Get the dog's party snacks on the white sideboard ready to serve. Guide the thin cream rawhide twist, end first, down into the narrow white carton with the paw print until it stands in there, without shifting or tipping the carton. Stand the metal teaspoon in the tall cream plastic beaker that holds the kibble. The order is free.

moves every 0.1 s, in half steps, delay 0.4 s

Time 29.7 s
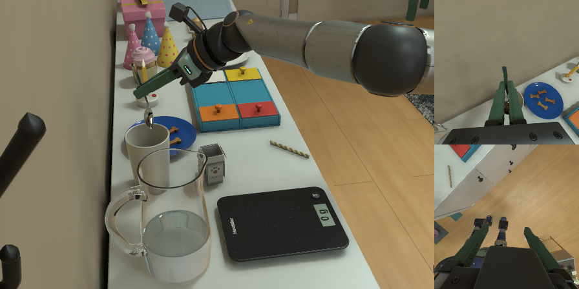C535 R614606524500600500559500581080e674563559 L464616455421558520525500597006e554567387

hold
L501504498
L501510498
L502520501
L502526501
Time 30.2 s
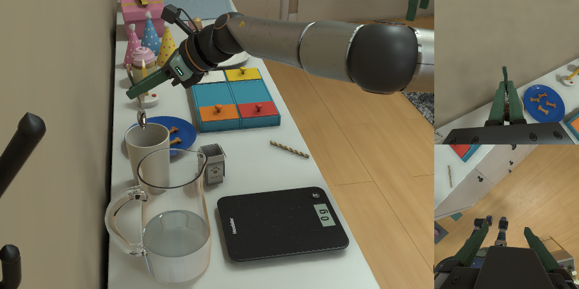C535 R614606524500600500559500581080e674563559 L461617457421557521525500597006e553568390

L502534501
L502540501
L502542501
L502540501
L501536498e497510510
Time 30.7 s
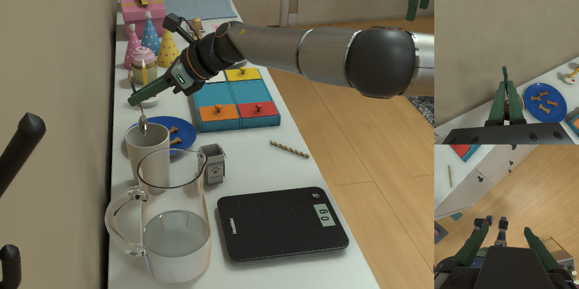C535 R614606524500600500559500581080e674563559 L462621457421557520525500597006e553569390

L499530497
L498520499
L499514502
L499508502
hold
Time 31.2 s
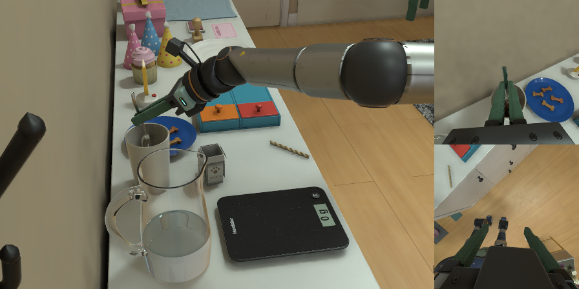C535 R614606524500600500559500581080e674563559 L462632457421557520525500597006e552574392

hold
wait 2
L500504500
L500506500
L500506500
L500506500
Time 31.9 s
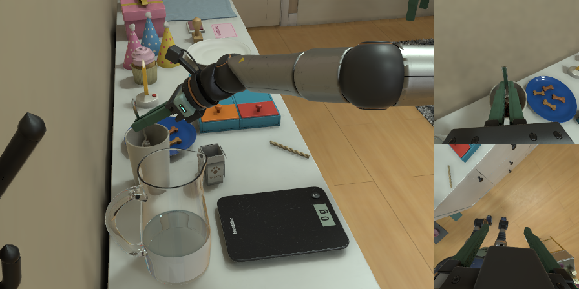C535 R614606524500600500559500581080e674563559 L462635457421557521525500597006e552575393

L500506500
L500506500
L500508500
L500508500
L500506500
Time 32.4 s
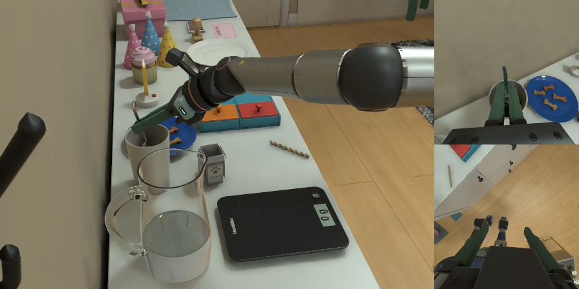C535 R614606524500600500559500581080e674563559 L462636457421557520525500597006e552576393

L499506502
L499506502
L500506500
L500506500
L500506500
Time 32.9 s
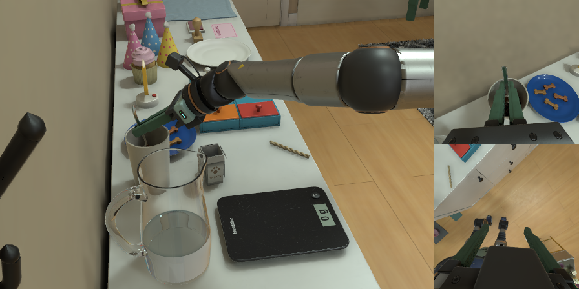C535 R614606524500600500559500581080e674563559 L461638457421557520525500597006e552577394

L500506500
L500508500
L501508503
L499506502
L500506500
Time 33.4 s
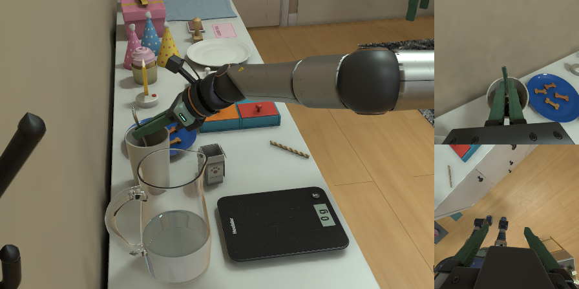C535 R614606524500600500559500581080e674563559 L461640457421557520525500597006e552578394

L501508498
L501508498
L501506498
L500506500
L500508500
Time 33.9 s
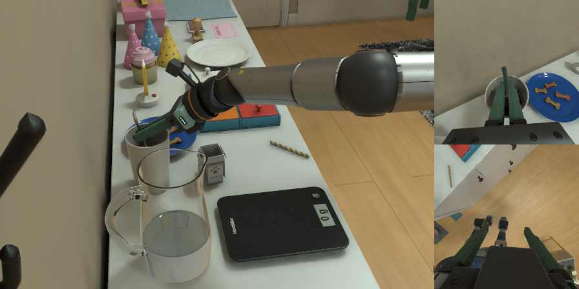C535 R614606524500600500559500581080e674563559 L461642457421557520525500597006e552579395

L499508502
L497506501
L500506500
L500504500
hold
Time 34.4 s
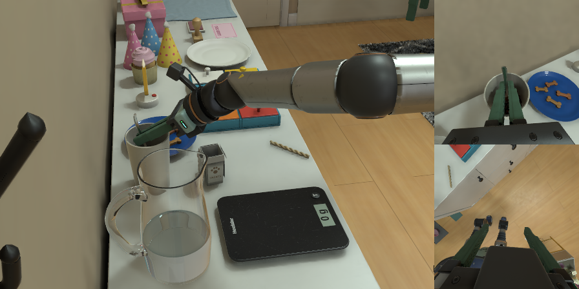C535 R614606524500600500559500581080e674563559 L462644457421557520525500597006e552580395

hold
hold
hold
L500502500
L500504500499500497500
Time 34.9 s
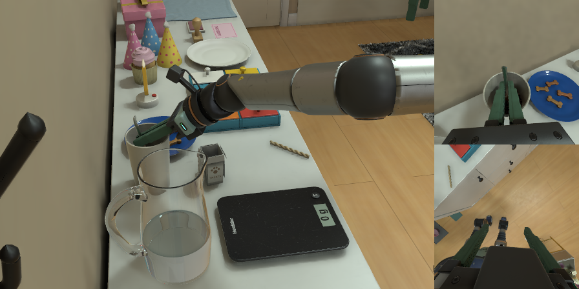C535 R614606524500600500559500581080e674563559 L461645457421557520525500597006e552581396

L500506500498500495500
L500508500499500493500
L499510502497500492500
L499510502497500492500
L499510502497500492500
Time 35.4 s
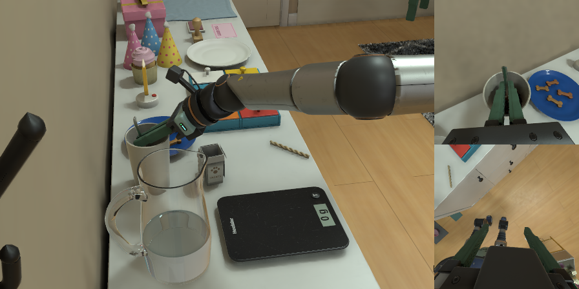C535 R614606524500600500559500581080e674563559 L461645457421559520525500597006e552581396

L498512499499500493500
L498512499499500493500
L499512502497500492500
L499512502498500490500
L500514500498500490500
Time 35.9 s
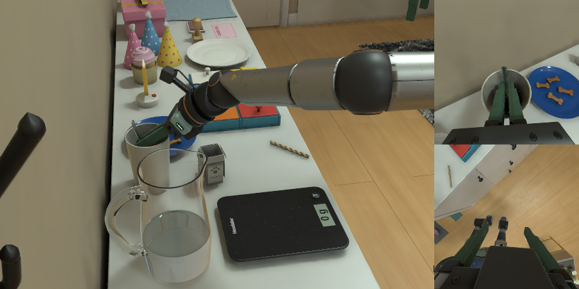C535 R614606524500600500559500581080e674563559 L461648457426564519525500597006e552581399

L500512500499500493500
L500508500498500495500
L499506502
hold
hold
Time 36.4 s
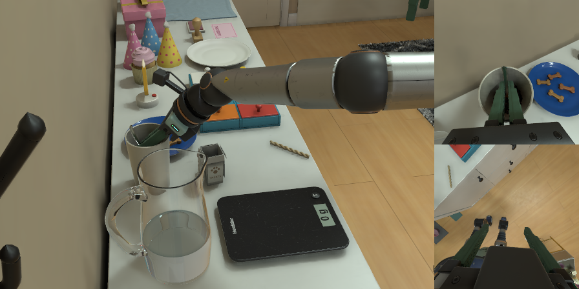C535 R614606524500600500559500581080e674563559 L461651457431571518525500597006e552583402

L500500500
hold
hold
hold
hold
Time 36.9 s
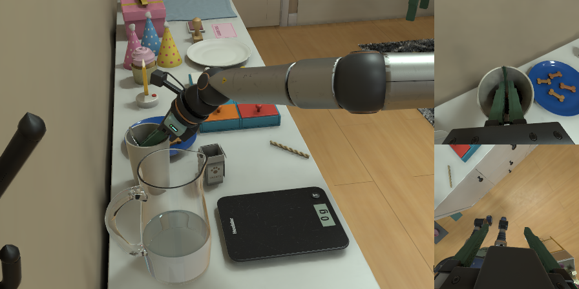C535 R614606524500600500559500581080e674563559 L461652457433572517525500597006e553584404

hold
hold
L500502500500500500514
L500502500500500500507
hold
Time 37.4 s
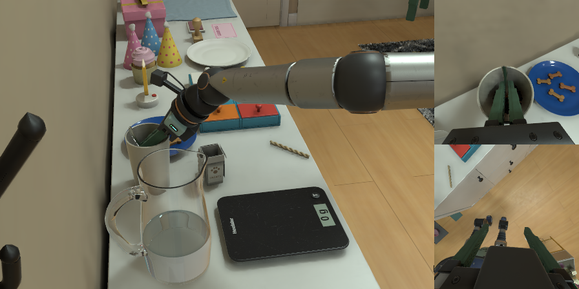C535 R614606524500600500559500581080e674563559 L461651457433572517525500597006e553583404

hold
hold
hold
hold
L500496500
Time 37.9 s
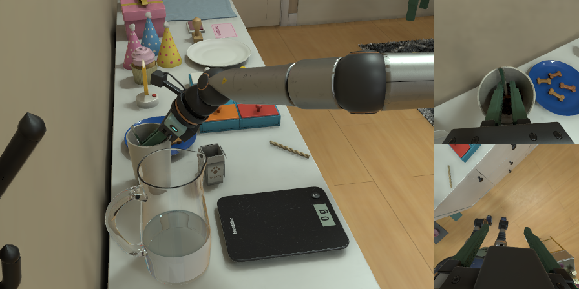C535 R614606524500600500559500581080e674563559 L461652457433572517525500597013e553584404

L502492501
L507488499
L510486498
L511480496
L515478496
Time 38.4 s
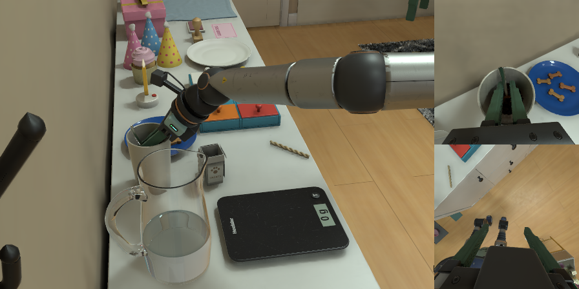C535 R614606524500600500559500581080e674563559 L461651457433572517525500597013e553583403

L518472496
L522468491500500500511
L520468492
L516474495
L515478496
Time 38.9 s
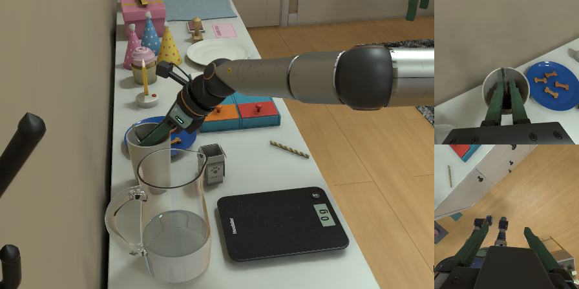C535 R614606524500600499559500581080e674563559 L464646457432572517525500597013e552579399

L513480497
L508484497
L505488498
L505494498
hold
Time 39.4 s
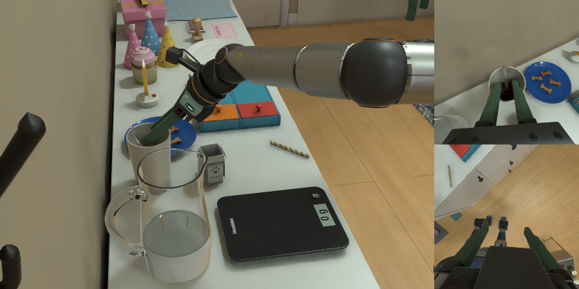C535 R614606524500600499559500581080e674563559 L469639455432572517525500597024e552574392

hold
hold
hold
hold
hold
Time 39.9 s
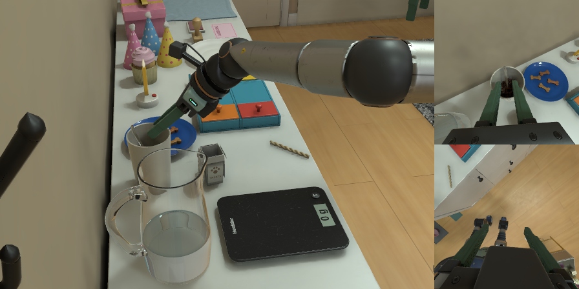C535 R614606524500600500559500581080e674563559 L471636455432572517525500597024e553572390

hold
hold
hold
hold
hold
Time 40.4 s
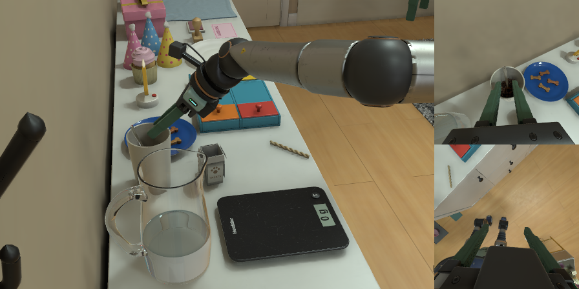C535 R614606524500600500559500581080e674563559 L471636455432572517525500597024e553572390

hold
L504496500500498500500
L509494500500494500508
L513492500500490500500
L518490500500488500516
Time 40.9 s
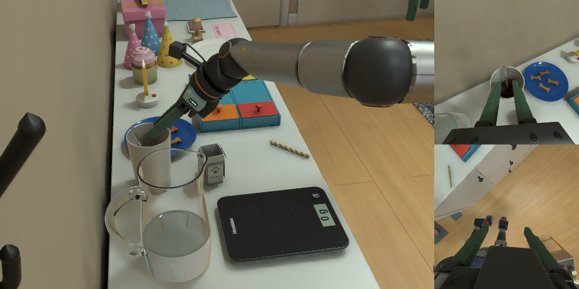C535 R614606524500600500559500581080e674563559 L471636455432572517525500597024e553572390

L525488499500484500500
L530490499500482500508
L535490502500480500500e500484513
L537492503500476500508
L537496503499474502500
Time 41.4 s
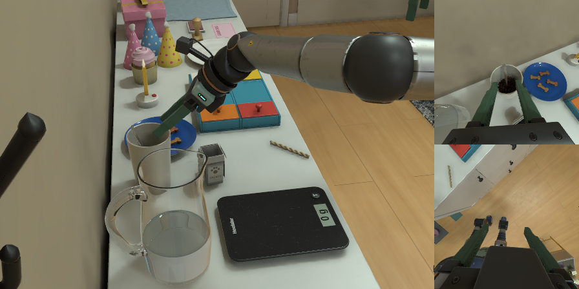C535 R614606524500600500559500581080e674563559 L474634455431572512517500599040e553571390

L536500504499476502508
L536504504500476500500
L538510505500476500508
L535514506500478500500
L530518506500480500504
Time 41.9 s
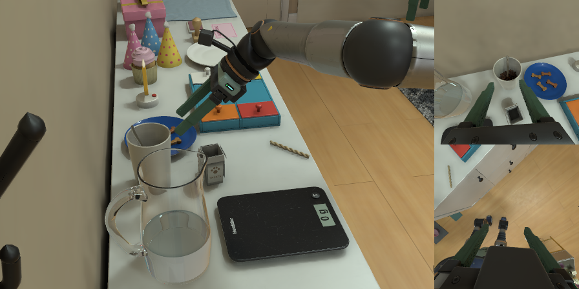C535 R614606524500600500559500581080e674563559 L484632455430571497496500600060e553568393

L529522505500482500500
L528524507500486500500
L523526507500490500500
L519530507500494500500
L513532504
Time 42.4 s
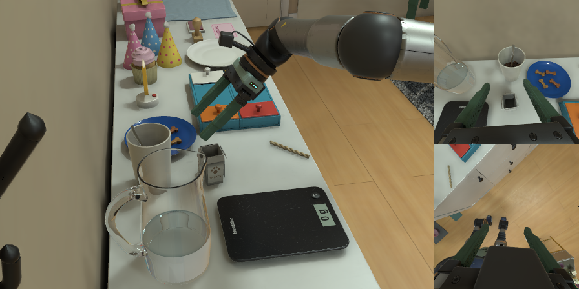C535 R614606524500600500559500581080e674563559 L493636456431571483476499597076e553569401

L512536504
L507536504e501512516
L504536502
L502536501
L501540498
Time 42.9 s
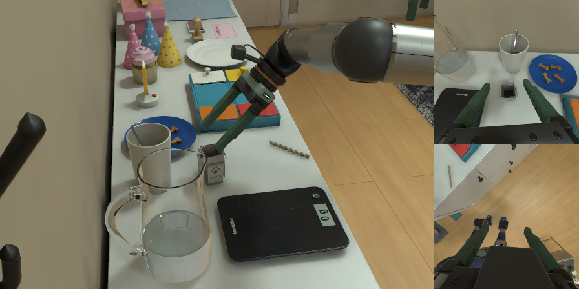C535 R614606524500600500559500581080e674563559 L498644458432571479469499595076e553573406

L498542499
L494542499
L494540499
L495536502
L496530500500500500500
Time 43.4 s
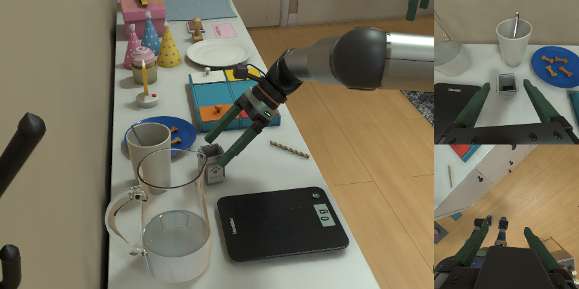C535 R614606524500600500559500581080e674563559 L499654458433571479469499595076e553577409

L496528500
L496520500
L496516500
L497508501
hold
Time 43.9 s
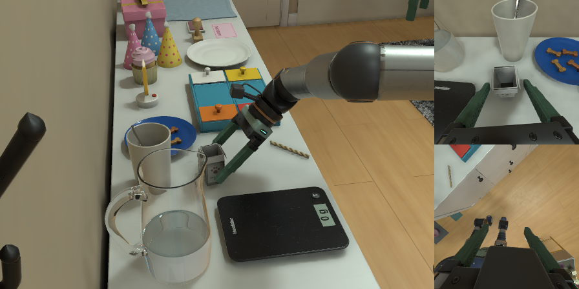C535 R614606524500600500559500581080e674563559 L497664458433571478469500595076e554584412

hold
hold
hold
hold
hold
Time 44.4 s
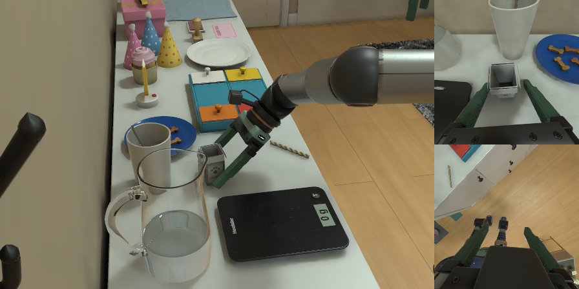C535 R614606524500600500559500581080e674563559 L497667458433571479469500595076e554586413

hold
hold
hold
hold
hold
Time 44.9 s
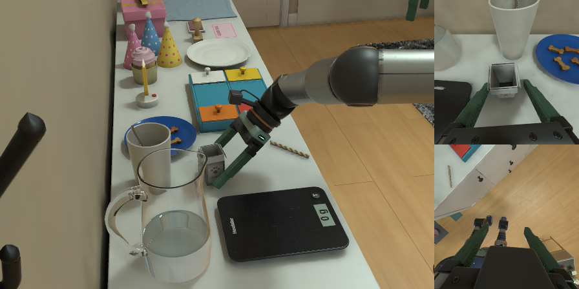C535 R614606524500600500559500581080e674563559 L497667458433571479469500595076e554586413

hold
hold
hold
hold
hold
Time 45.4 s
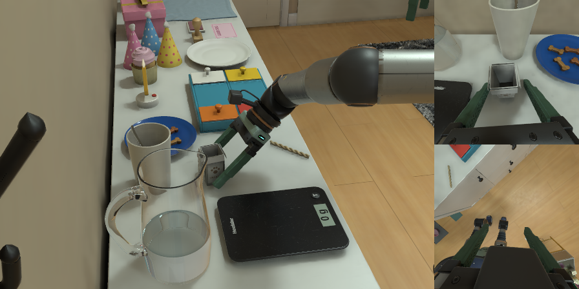C535 R614606524500600500559500581080e674563559 L497667458433571479469500595076e554586413

hold
hold
hold
hold
hold
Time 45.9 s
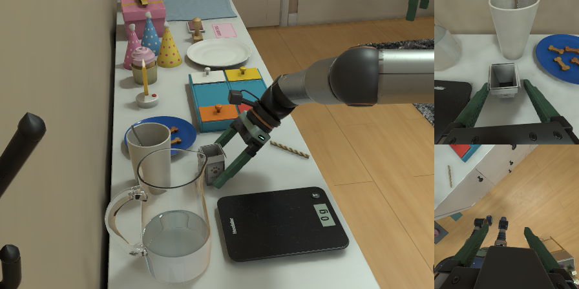C535 R614606524500600500559500581080e674563559 L497667458433571479469500595076e554586413

hold
hold
hold
hold
L500500500500500500497
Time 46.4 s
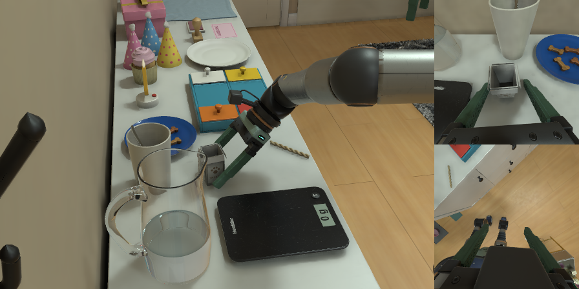C535 R614606524500600500559500581080e674563559 L497667458433571479469500595076e554586413

L500500500500500500496
hold
L500500500500500500497
hold
L500500500500500500497
hold
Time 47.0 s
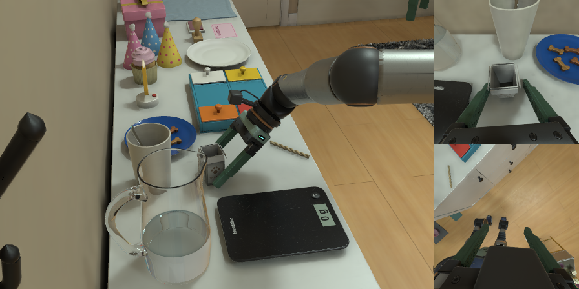C535 R614606524500600500559500581080e674563559 L497667458433571479469500595072e554586413

L500500500500500500497
hold
L500500500500500500497
hold
L500500500500500500497
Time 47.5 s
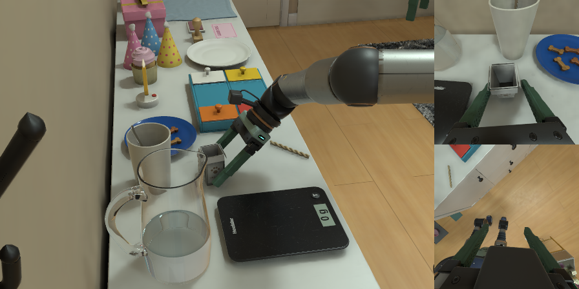C535 R614606524500600500559500581080e674563559 L497667458433571479469500595066e554586413

hold
L500500500500500500497
hold
L500500500500500500497
hold
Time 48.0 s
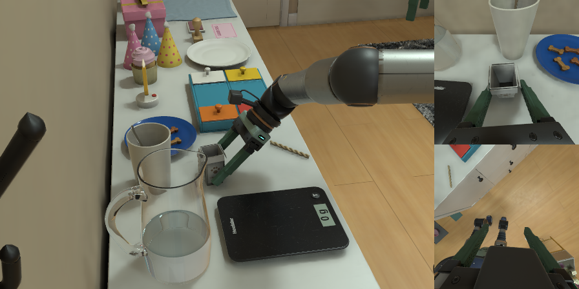C535 R614606524500600500559500581080e674563559 L497667458433571479469500595057e554586413

L500500500500500500497
hold
L500500500500500500497
hold
L500500500500500500497
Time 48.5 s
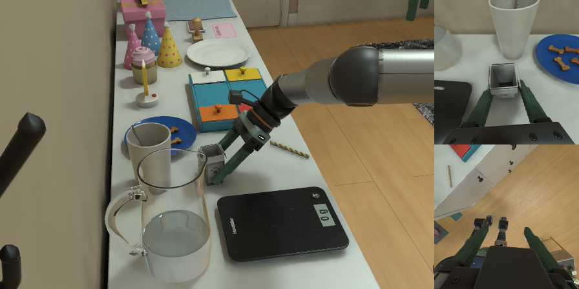C535 R614606524500600500559500581080e674563559 L497667458433571479469500595051e554586413

hold
L500500500500500500497
hold
L500500500500500500497
hold
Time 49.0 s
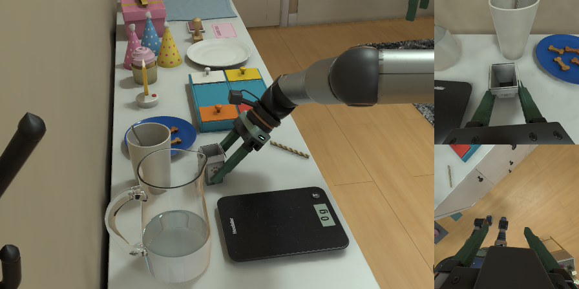C535 R614606524500600500559500581080e674563559 L497667458433571479469500595042e554586413

hold
hold
hold
hold
hold
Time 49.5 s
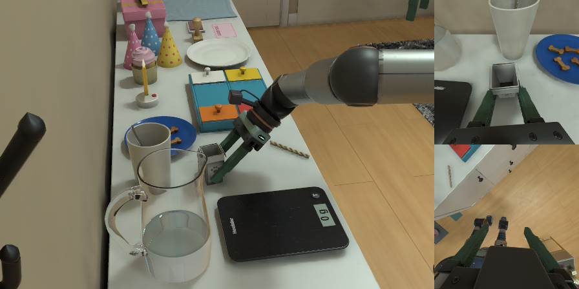C535 R614606524500600500559500581080e674563559 L497667458433571479469500595038e554586413

hold
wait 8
L500498500500498500500
L502498501
L504496502500496500500
L504496502
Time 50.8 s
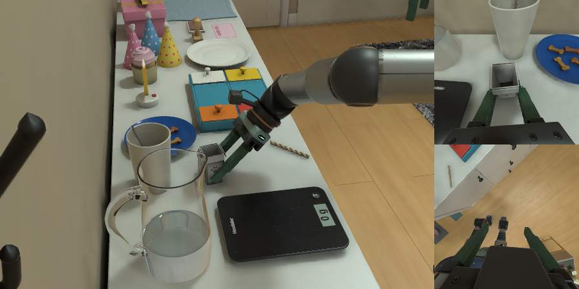C535 R614606524500600500559500581080e674563559 L497667458433571479469500595038e554586413

L504498502500496500500
L504500502500494500500
L504500502500494500500
L504500504500496500500
L504500502500496500500
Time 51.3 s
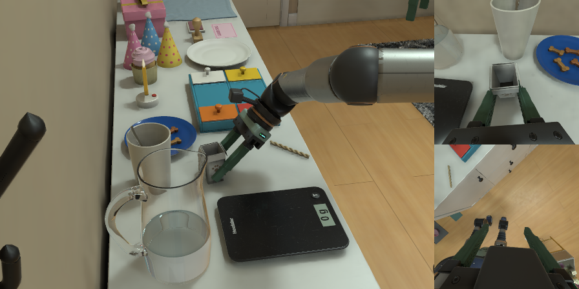C535 R614606524500600500559500581080e674563559 L497666458433571477467500594038e555586414

L504500502500496500500
L502502501500496500500
L502502501
hold
hold
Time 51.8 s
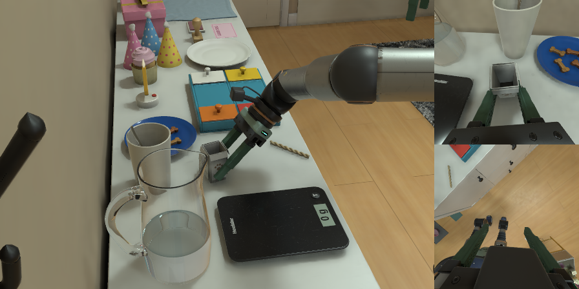C535 R614606524500600500559500581080e674563559 L498666459434571474463499593038e555587416

hold
hold
hold
hold
L502500501
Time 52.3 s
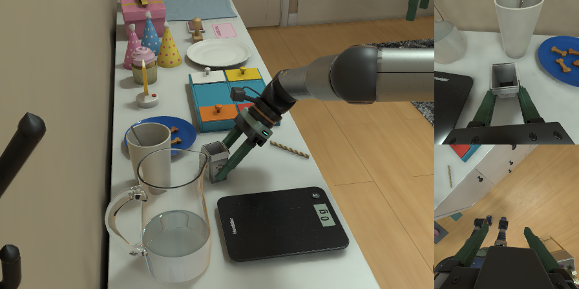C535 R614606524500600500559500581080e674563559 L499666459435571473461499592038e555587416

L504502502
hold
L501504503
hold
hold
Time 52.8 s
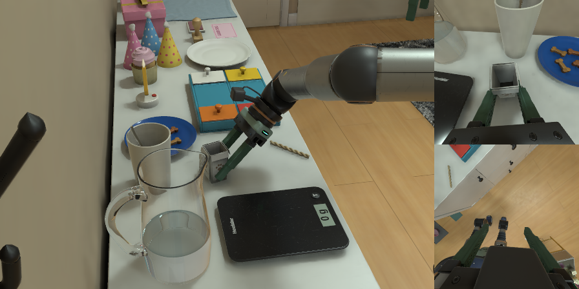C535 R614606524500600500559500581080e674563559 L499666459435571473461499592038e555587416

hold
L500500500500498500508
hold
hold
hold
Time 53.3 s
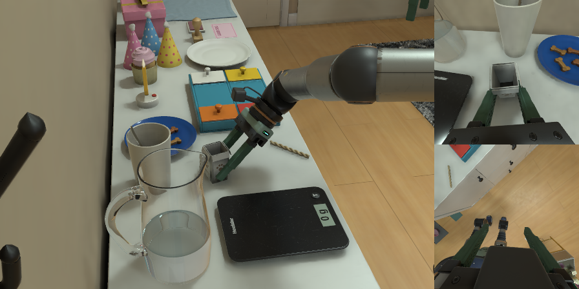C535 R614606524500600500559500581080e674563559 L499667460435571473461499592038e556588417

L500500500500500500514
hold
hold
hold
L500500500500500500514
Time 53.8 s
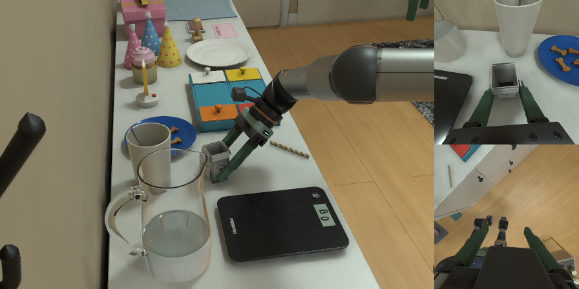C535 R614606524500600500559500581080e674563559 L499667460435571472460499592046e556588417

hold
hold
hold
hold
hold
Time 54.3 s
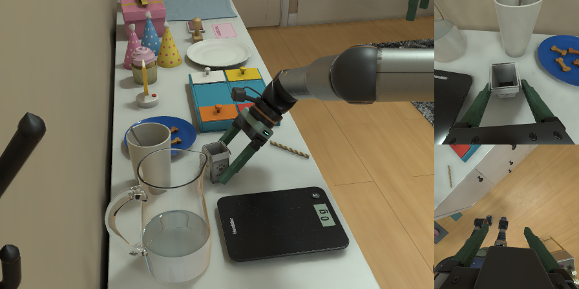C535 R614606524500600500559500581080e674563559 L499667460435571472460500592069e556588417

hold
hold
hold
hold
L504498500500498500500
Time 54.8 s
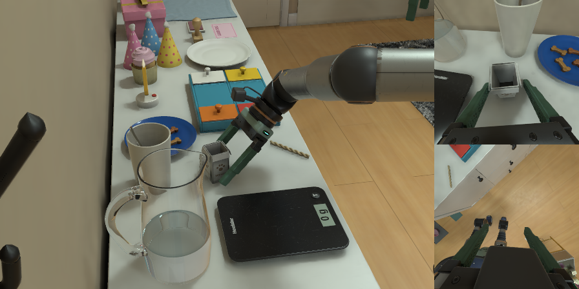C535 R614606524500600500559500581080e674563559 L499667460435571472460500592074e556588417

L510494503500496500500
L514490507
L515488510
L520486514
L523482516e502484510
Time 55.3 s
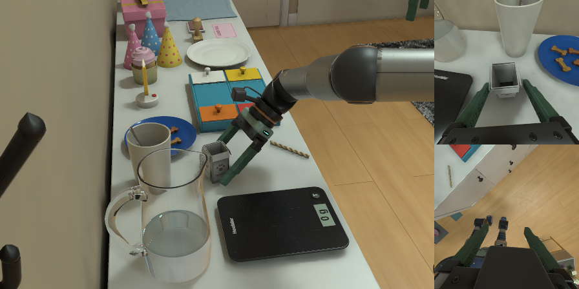C535 R614606524500600500559500581080e674563559 L499667460435571472460500591074e556588417

L529480519502504496500e499478506
L534480521501508494500
L533484523503512490500
L532486525504516487500
L530486526505522485500
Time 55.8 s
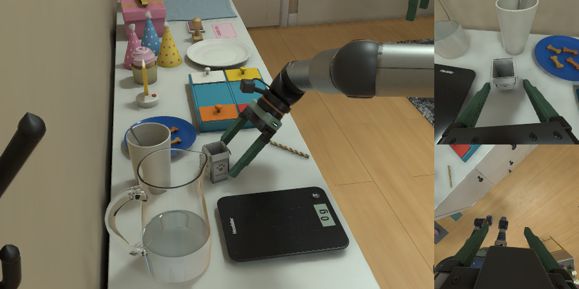C535 R614606524500600500559500581080e674563559 L504663463435571471459499591074e556585419

L530488529506526483494
L529490528505528480500
L529490528504528479500
L527492527502528479500
L527494527502528479500
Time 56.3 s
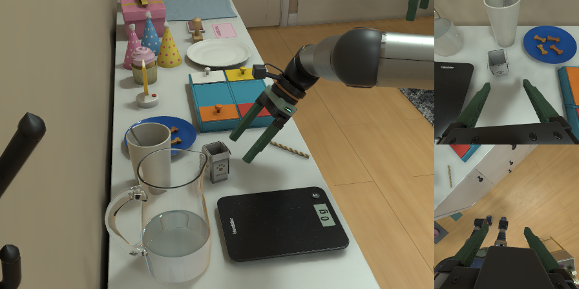C535 R614606524500600499559500581080e674563559 L513659469440578482471500596074e555580416

L525498526502528479500
L524500528499528479495
L525502526499528479500
L525504526497528479495
L522506522496528480500
